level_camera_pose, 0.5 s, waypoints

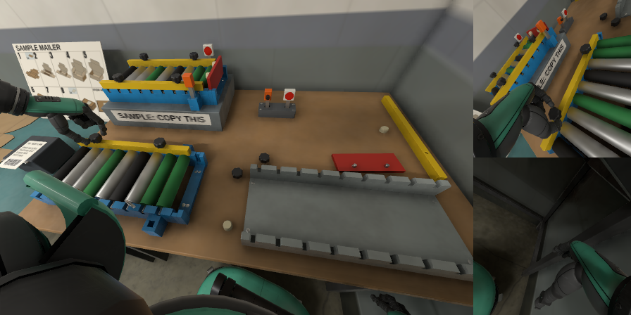R 326 646 -60, 0 100 0, 40 0 92, 96, tips 15 -12 123, 21 106 124, 4 106 125, -13 107 122, -28 104 102. L -424 304 348, 0 100 0, -70 0 -71, 17, tips 16 -25 124, 15 -70 125, 6 -45 69, -10 -41 62, -22 -41 55. Base. Head 24 42. Camera 1249, -5 77 63, 100 7 0
R582661235500600500540500592096t500500500i500500500m500500500r500500500l500500500 L394576337500600500430500429017t500500500i500500500m500500500r500500500l500500500 B500500500 E500500

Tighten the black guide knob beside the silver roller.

L394576337500600500430500429000t496486497i504514497m500500499l500500499 E499500
